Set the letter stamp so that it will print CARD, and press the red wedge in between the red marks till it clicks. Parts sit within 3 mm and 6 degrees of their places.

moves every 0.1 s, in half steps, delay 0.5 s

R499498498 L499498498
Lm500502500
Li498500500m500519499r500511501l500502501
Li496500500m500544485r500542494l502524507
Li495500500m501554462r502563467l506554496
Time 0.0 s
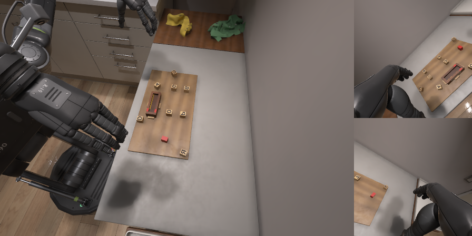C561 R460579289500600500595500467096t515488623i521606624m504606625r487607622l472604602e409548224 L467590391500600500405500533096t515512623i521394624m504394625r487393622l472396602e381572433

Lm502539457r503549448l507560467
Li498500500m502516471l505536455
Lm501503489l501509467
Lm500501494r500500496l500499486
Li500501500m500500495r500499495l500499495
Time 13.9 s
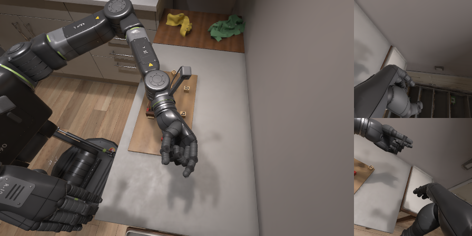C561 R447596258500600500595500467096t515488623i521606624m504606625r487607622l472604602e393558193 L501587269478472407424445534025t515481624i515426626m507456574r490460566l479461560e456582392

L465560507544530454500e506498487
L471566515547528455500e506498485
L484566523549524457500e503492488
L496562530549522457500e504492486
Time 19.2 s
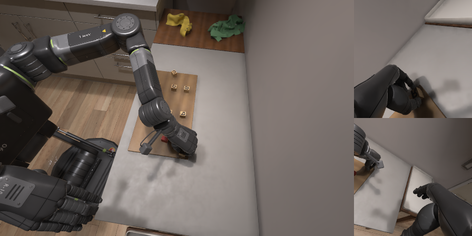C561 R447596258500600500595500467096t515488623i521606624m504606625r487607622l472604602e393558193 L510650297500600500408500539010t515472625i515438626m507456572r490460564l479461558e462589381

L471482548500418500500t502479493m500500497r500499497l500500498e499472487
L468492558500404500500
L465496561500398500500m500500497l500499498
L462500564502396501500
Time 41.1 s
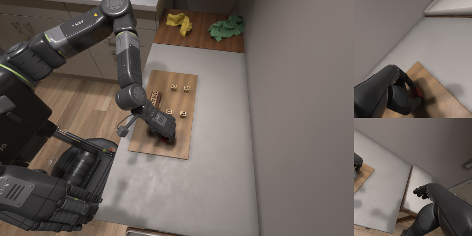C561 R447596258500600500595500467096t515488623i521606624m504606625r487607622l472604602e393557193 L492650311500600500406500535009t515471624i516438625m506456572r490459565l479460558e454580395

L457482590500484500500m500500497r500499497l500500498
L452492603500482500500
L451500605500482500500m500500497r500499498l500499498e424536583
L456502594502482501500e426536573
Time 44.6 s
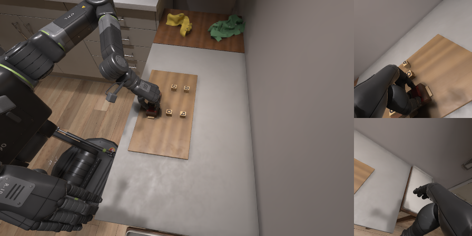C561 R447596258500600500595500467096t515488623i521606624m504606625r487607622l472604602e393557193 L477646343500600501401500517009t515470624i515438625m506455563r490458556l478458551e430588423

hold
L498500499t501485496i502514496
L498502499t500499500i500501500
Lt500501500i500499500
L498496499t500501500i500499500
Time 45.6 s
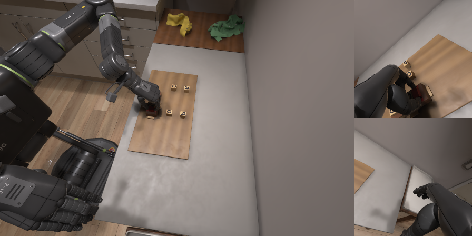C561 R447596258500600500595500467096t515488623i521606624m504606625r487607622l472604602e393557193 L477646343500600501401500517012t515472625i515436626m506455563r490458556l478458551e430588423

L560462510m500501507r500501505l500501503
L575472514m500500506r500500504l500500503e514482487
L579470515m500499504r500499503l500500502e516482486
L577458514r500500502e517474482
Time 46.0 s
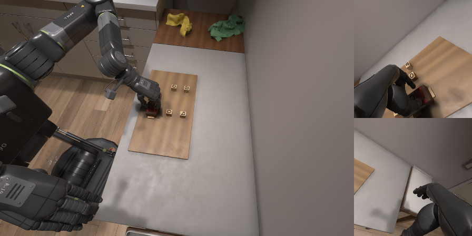C561 R447596258500600500595500467096t515488623i521606624m504606625r487607622l472604602e393557193 L478641343500600501401500517017t515476624i515432625m506456564r490458557l478459552e429587423

L569448512r500500502l501500501
L551452510l501500501
L532466504
L514482502l500501501
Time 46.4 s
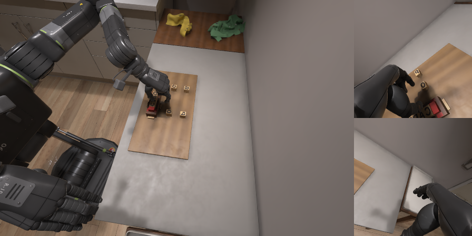C561 R447596258500600500595500467096t515488623i521606624m504606625r487607622l472604602e393557193 L488633345500600501401499517024t515481624i515426625m506457572r490460563l478460557e431585421

hold
hold
hold
hold
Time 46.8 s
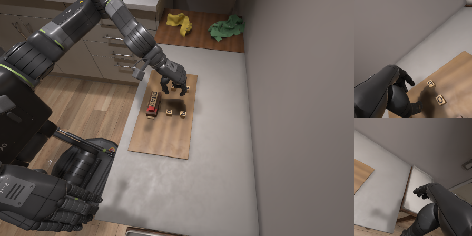C561 R447596258500600500595500467096t515488623i521606624m504606625r487607622l472604602e393557193 L502625348500600501401499517025t515481624i515426625m506457574r490459566l479460559e434580418

L498498499
hold
hold
hold
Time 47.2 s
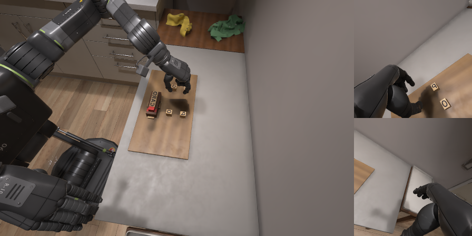C561 R447596258500600500595500467096t515488623i521606624m504606625r487607622l472604602e393557193 L504623348500600501401500517025t515481624i515426625m506457574r490459566l479461560e435579417

hold
hold
hold
hold
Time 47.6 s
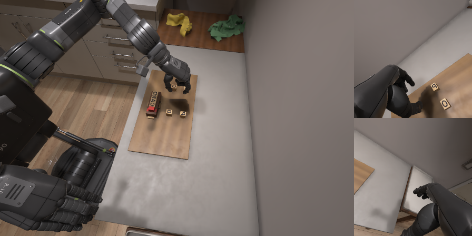C561 R447596258500600500595500467096t515488623i521606624m504606625r487607622l472604602e393557193 L504623348500600501401500517025t515481624i515426625m506457574r490459566l479461560e435579417

hold
hold
hold
hold
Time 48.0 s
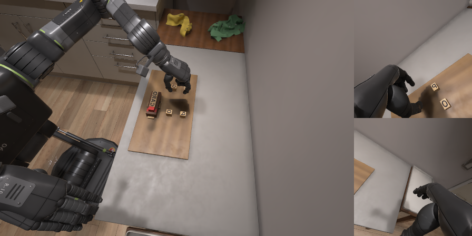C561 R447596258500600500595500467096t515488623i521606624m504606625r487607622l472604602e393557193 L504623348500600501401500517025t515481624i515426625m506457574r490459566l479461560e435579417

done
